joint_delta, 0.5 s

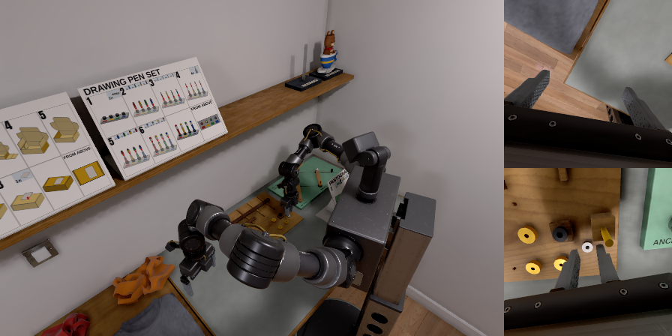R joints 93 36 -117 119 -66 -10 2, 428 -248 45, 0 1 -100, -20 -98 -1, 26. L joints -21 139 21 108 -65 39 135, 447 449 360, 0 0 -100, 0 -100 0, 110. Torso joints 721. Base. Camera 7 826 1201, 42 -69 -59, -87 -49 -4

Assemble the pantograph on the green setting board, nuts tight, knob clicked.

R482497497486509486489500 B500500500
